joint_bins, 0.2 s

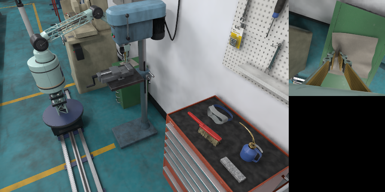R joints -9 72 72 0 36 -1, 960 152 26, 0 0 -100, 17 -99 0, 16. Torso joints 155. Base. Camera 146 -2104 1405, 33 69 -65, 90 -44 -2

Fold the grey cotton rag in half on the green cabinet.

128 128 128 128 127 128 17 128 128 128 128
